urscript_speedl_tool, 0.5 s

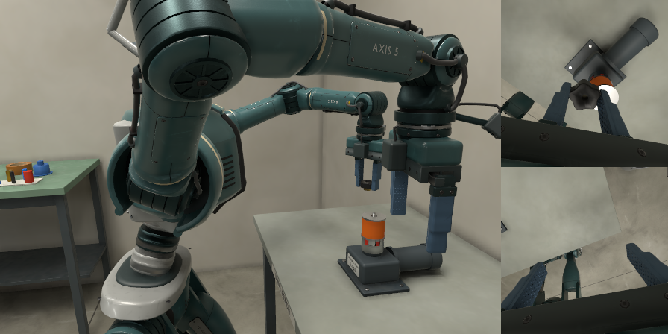R 216 200 452, 0 100 0, -2 0 -100, 110. L 299 285 906, 0 100 1, 63 0 -78, 37. Base. Camera 523, -1 25 97, 100 3 0

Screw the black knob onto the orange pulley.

speedl(in_tool([0.000, 0.000, 0.000, 0.00, 0.00, 0.00]), a=5) # right
rq_move(0) # right
speedl(in_tool([-0.068, 0.083, 0.056, -0.01, 0.00, -0.03]), a=5) # left
rq_move(254) # left
set_base([0.000, 0.000, 0.000])
